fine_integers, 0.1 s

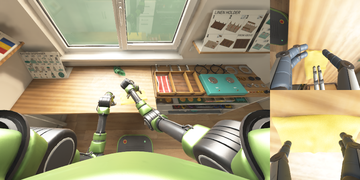R 552 6 829, 0 1 -100, -31 95 0, 126, tips 0 -75 145, 12 74 147, -12 74 147. L 471 203 867, 20 -9 -98, 96 23 17, 38, tips 0 28 145, 12 -27 147, -12 -27 146. Base. Head 0 58. Camera 102 1 1651, 53 0 -85, 0 -100 0
55225,559,82879,-4915,30972,71,12610,0,-7511,14519,1152,7397,14664,-1151,7387,14677,47085,20271,86696,18295,22831,764,3841,0,2839,14526,1151,-2719,14651,-1152,-2705,14624,0,0,0,-13,10129

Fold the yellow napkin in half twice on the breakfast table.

55418,623,82903,-3425,31182,57,12610,0,-7426,14560,1152,7366,14662,-1151,7413,14599,47085,20268,86696,18297,22831,769,3839,0,2876,14540,1152,-2685,14644,-1151,-2681,14617,6,-2,-1,-11,10128
